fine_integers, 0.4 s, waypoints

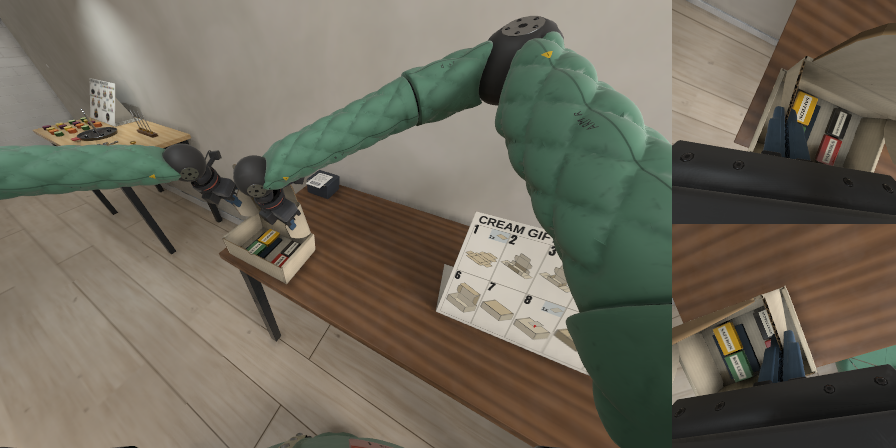R 633 136 181, 30 -19 -93, -62 -79 -4, 2. L 734 327 186, 43 -19 -88, -32 -94 4, 2. Base. Head 0 41. Camera 147 6 620, 75 0 -67, 0 -100 0
63295,13623,18148,28444,-9964,5430,209,73396,32667,18622,28980,-4680,7136,177,0,0,0,-2,7210

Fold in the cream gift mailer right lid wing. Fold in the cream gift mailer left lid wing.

61144,14666,15642,27068,-9583,9337,0,71357,33990,16009,27105,-4256,10554,0,9,-8,-4,3,7210
